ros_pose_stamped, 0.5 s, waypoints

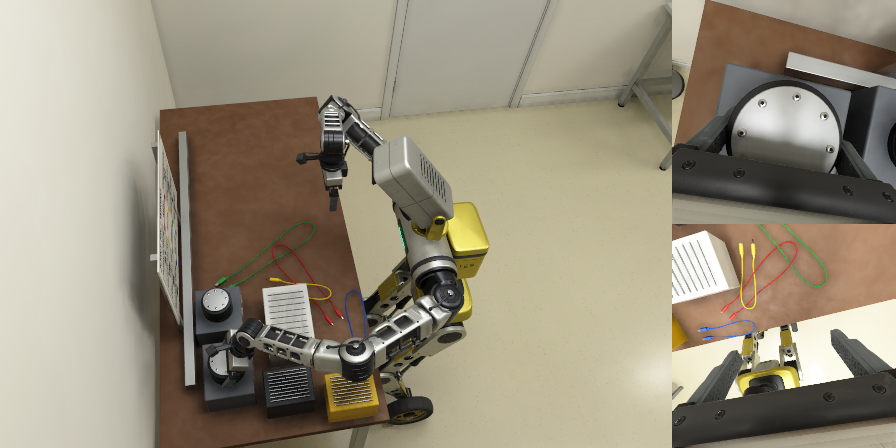R 299 -161 379, 0 0 -100, 0 -100 0, 110. L 648 228 122, 41 0 -91, 1 -100 0, 102. Base. Camera 509 894 1704, -13 -57 -81, -99 16 5
right_pose: {position: {x: 0.2994, y: -0.1609, z: 0.3786}, orientation: {x: 1.000, y: 0.000, z: 0.001, w: 0.000}}
right_gripper: {position: 0.1100}
left_pose: {position: {x: 0.6485, y: 0.2284, z: 0.1216}, orientation: {x: -0.978, y: -0.006, z: -0.210, w: 0.000}}
left_gripper: {position: 0.1018}
base: {forward: 0.0000, left: 0.0000, turn_left: 0.000}

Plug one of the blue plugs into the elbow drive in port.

right_pose: {position: {x: 0.3012, y: -0.1614, z: 0.3781}, orientation: {x: 1.000, y: 0.000, z: 0.000, w: 0.000}}
left_pose: {position: {x: 0.6544, y: 0.2274, z: 0.1196}, orientation: {x: -0.977, y: -0.018, z: -0.211, w: 0.006}}
left_gripper: {position: 0.0850}
base: {forward: 0.0004, left: -0.0002, turn_left: -0.001}
